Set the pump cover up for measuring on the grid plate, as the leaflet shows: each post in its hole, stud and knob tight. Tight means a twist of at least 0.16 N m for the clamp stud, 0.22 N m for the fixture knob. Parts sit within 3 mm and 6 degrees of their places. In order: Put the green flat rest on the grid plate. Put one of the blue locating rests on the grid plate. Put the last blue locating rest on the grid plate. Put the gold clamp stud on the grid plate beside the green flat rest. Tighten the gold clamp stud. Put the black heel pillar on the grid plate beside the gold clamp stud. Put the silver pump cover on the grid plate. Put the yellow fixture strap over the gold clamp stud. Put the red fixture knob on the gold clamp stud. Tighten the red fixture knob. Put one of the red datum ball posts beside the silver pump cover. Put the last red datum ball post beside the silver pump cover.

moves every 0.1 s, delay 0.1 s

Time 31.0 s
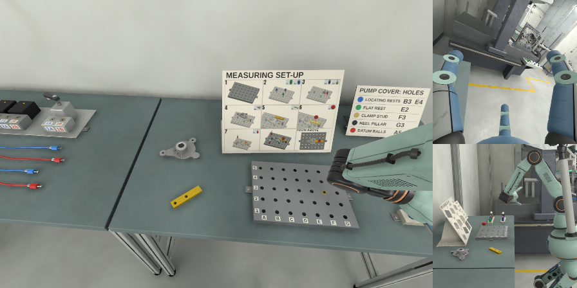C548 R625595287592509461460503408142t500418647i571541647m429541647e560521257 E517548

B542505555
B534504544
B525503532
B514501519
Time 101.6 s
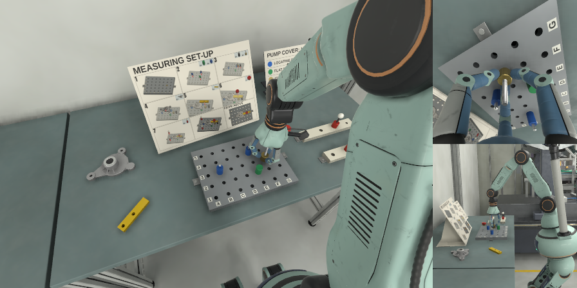C552 R540645350500600499435499424022t500481647i517509647m484510647e543518292 E482552

R500500500500546500500t500507497i493496497m508494496
R500500500500547500500t500518491i481490488m521486487
R500500500500548500500t500526485i470484478m531480477
R500500500500548500500t500527483i468484475m533479474
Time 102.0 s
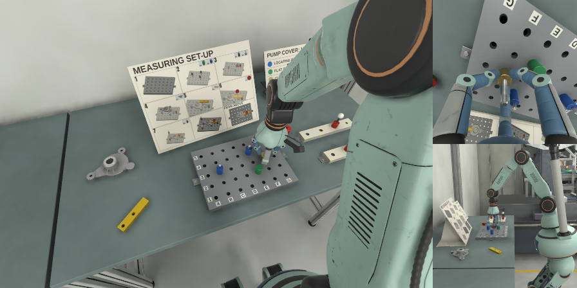C552 R540645350500600499402500483019t500483646i515507646m485510646e543518292 E482552

R500499500500547500500t500526484
R500499500500547500500
R500499500500548500500
R500499500500546500500m531479475
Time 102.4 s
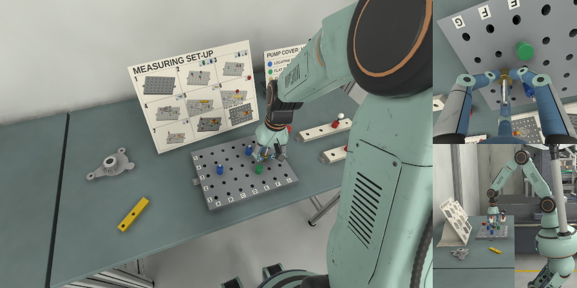C552 R540645350500600500420500560018t500483646i515507646m486510646e543518292 E482552

R500499500499537500500
R500499500499527500500
R500499500500523500500
R500499500500522500500
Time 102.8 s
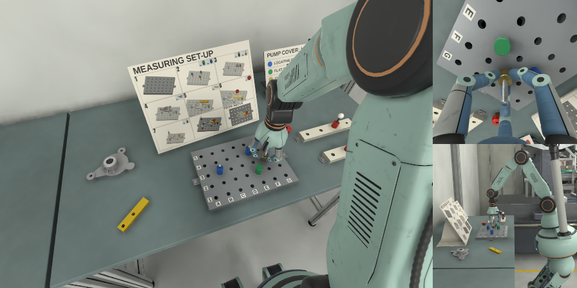C552 R540645350500600499452501588018t500483646i515507646m486510646e543518292 E482552

R500499500500522500500
R500499500500522500500i468486476
R500499500500522500500
R500499500500523500500
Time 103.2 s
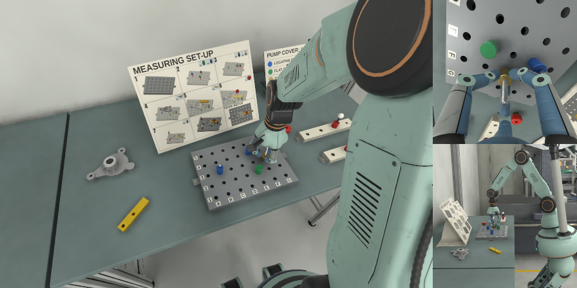C552 R539645350500600499488501599018t500483646i515507646m486510646e543518292 E482552

R500499500500522500500
R500499500500521500500
R500499500500516500500i466487475m530478475
R500499500500511500500
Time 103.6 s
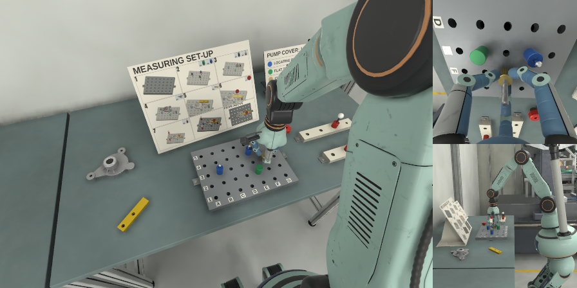C552 R540645350500600500516500599018t500483646i516506646m487511646e543518292 E482552

R500499500500508500500i465489475m528475476
R500499500500507500500
R500499500500508500500i464491475m527474476
R500499500500508500500
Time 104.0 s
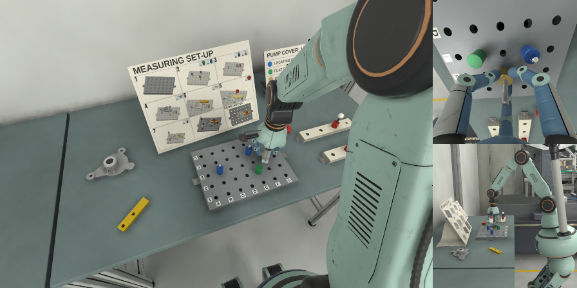C552 R540645350500600500528500596018t500483646i517505646m488512646e543518292 E482552

R500500500500498500500i463492475m526473476
hold
hold
hold
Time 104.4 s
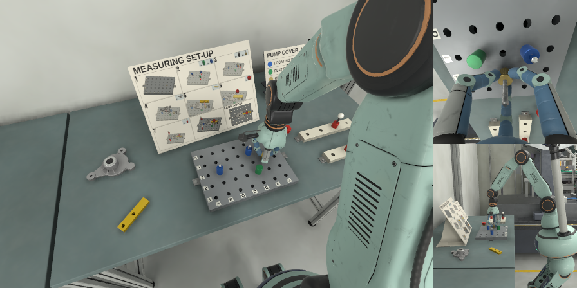C552 R540645350500600500528500596019t500483646i517506646m487512646e543518292 E482552

Ri463492474m526472475
Rt500518490i472493483m521479483
Rt500506498i491498497m506493497
Rt500499500i501500500m499501500
Rt500497500i502502500m497502500
Rt500495500i504503500m495502500
Rt500492500i506506500m491502500
Ri505506500m492501500
Rt500496500i502504500m495500500
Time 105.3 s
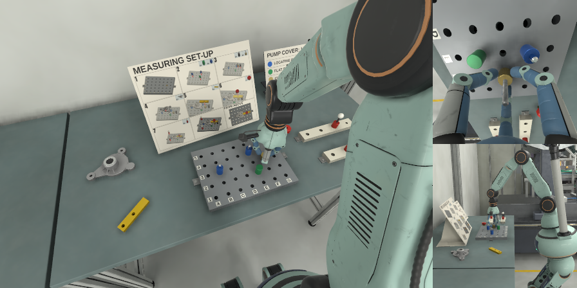C552 R540645350500600500528500596029t500477646i521509646m482514646e543518292 E482552

Rt500499500i500502500m498499500
hold
R500499500
hold
R500497500
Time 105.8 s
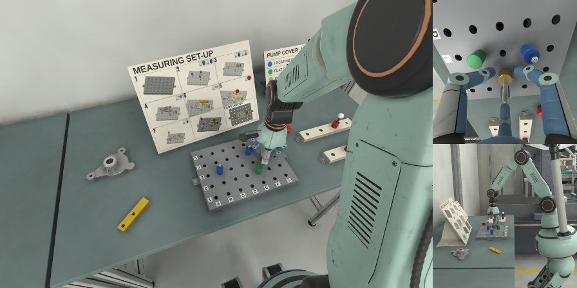C552 R540645350500600500528500596037t500473646i523513646m477514646e543518292 E482552

R500490500
R500481500
R500472500
R502466500500499500500
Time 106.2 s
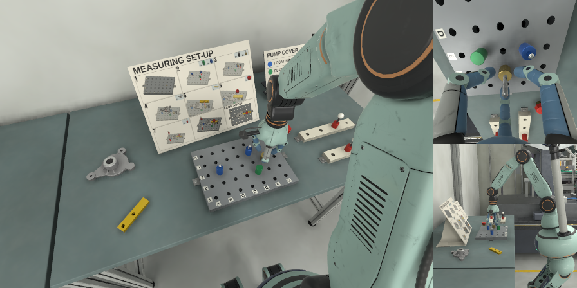C552 R540640350500600500528500596037t500473646i523513646m477514646e543517289 E482552

R511460501502494500500
R522460503506488499500
R535469505512483498500
R545481505517480495500
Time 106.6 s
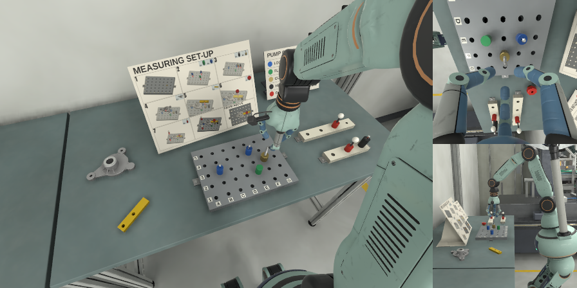C552 R545624351500600505519495598037t500473646i523513646m477514646e545511277 E482552

R549488506520478491500
R548492506521476487500
R547496506518476484500
R549498506513477481500
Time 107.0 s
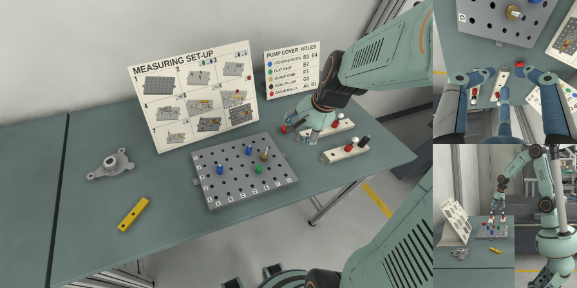C552 R565617355504594533484468593037t500473646i523513646m477514646e546508265 E482552

R551500507506477479500
R552502508499476479500
R552504509491475482500
R551505510485475486500
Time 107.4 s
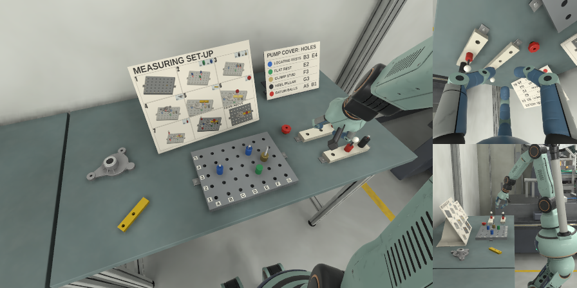C552 R587616358515587547442469576037t500473646i523513646m477514646e549508267 E482552

R550507510480476492500
R549509510478477497500
R549512510477477501500
R547515510479478503500
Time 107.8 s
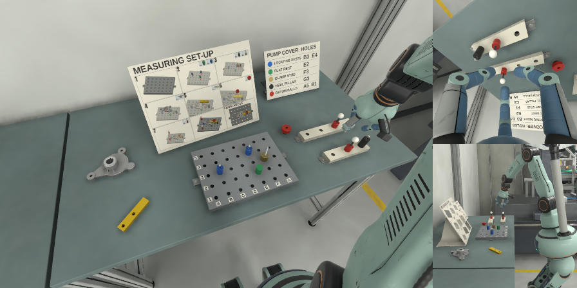C552 R611620363510597523413498549037t500473646i523513646m477514646e565518289 E482552

R543520509484481504500
R535525507488484504500
R521529504493488503500
R510531502498493501500
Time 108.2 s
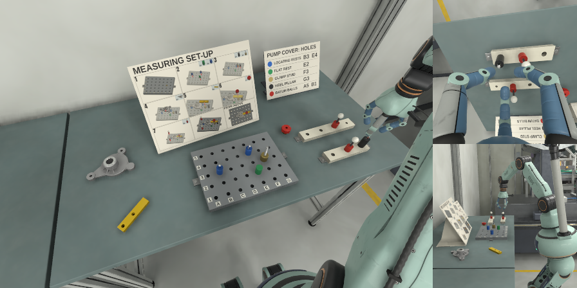C552 R627628365501600502403501525037t500473646i523513646m477514646e578529301 E482552

R504528500500497500500
R501523500
R500517500
R499512500
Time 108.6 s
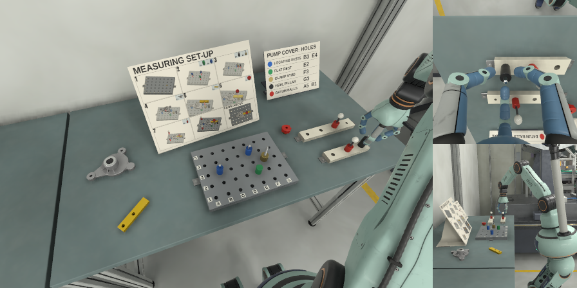C552 R630640366500600500402500518037t500473646i523513646m477514646e583536306 E482552

R499506500
hold
hold
Rt500501500i499500500m501499500
